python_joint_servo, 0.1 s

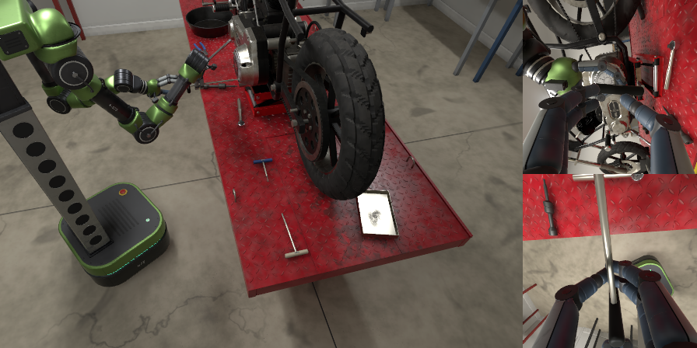R joints 8 20 114 51 -100 137, 577 -174 968, 13 23 -97, -48 -84 -26, 0, tips 0 -4 144, 12 2 146, -12 2 146. L joints -51 -2 121 -28 -75 10, 501 -138 988, 87 -49 0, 14 25 -96, 29, tips 0 23 145, 12 -23 146, -12 -22 146. Torso joints 558. Base. Camera -165 -1317 1906, 47 46 -76, 72 -70 2
right.servo_j([0.141, 0.341, 1.985, 0.882, -1.742, 2.384])
right.gripper.move(0.000)
right.move_thumb(0.000, -0.004, 0.144)
right.move_index(0.012, 0.002, 0.146)
right.move_middle(-0.012, 0.002, 0.146)
left.servo_j([-0.892, -0.036, 2.113, -0.491, -1.304, 0.177])
left.gripper.move(0.029)
left.move_thumb(0.000, 0.023, 0.145)
left.move_index(0.012, -0.023, 0.146)
left.move_middle(-0.012, -0.022, 0.146)
torso.move(0.558)
base.move(0.000, 0.000, 0.000)

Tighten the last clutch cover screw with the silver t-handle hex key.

right.move_thumb(0.000, 0.006, 0.140)
right.move_index(0.012, -0.005, 0.142)
right.move_middle(-0.012, -0.006, 0.142)
left.servo_j([-0.766, -0.067, 2.151, 0.019, -1.178, 0.406])
left.move_index(0.012, -0.022, 0.146)
